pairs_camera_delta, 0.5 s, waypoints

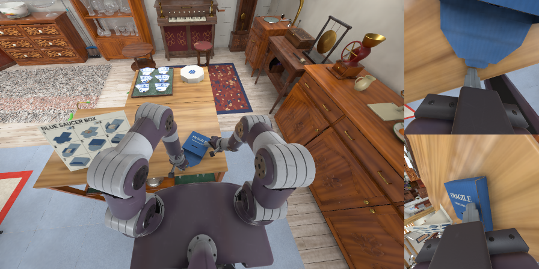R 27 64 879, -62 6 79, 58 70 41, 0. L -127 205 824, 0 56 83, 89 38 -26, 0. Base. Camera 815, 0 -55 -83

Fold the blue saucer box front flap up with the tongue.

R: position x=-1 y=+4 z=+4 rotation rx=-0.6 ry=+0.3 rz=-0.3 grip=+1 | L: position x=+1 y=-1 z=+5 rotation rx=+0.0 ry=-0.1 rz=+0.0 grip=+1 | base forward=+0 left=+0 turn_left=+0.0
